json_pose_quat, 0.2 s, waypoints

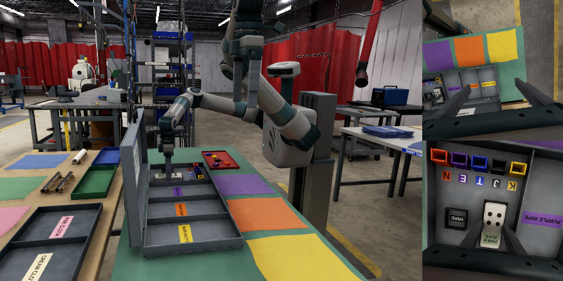R 663 20 36, 0 0 -100, 0 100 0, 56. L 471 566 459, 0 0 -100, 0 100 0, 128. Base. Camera 712 1319 537, -19 -95 -24, -98 19 2
{"right": {"position": [0.663, 0.020, 0.036], "rotation": [0.000, 0.001, 1.000, 0.001], "gripper": 0.056}, "left": {"position": [0.471, 0.566, 0.459], "rotation": [0.001, 0.000, 1.000, -0.002], "gripper": 0.128}, "base": [0.000, 0.000, 0.000]}

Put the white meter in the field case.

{"right": {"position": [0.664, 0.019, 0.037], "gripper": 0.070}, "left": {"position": [0.470, 0.566, 0.459]}}
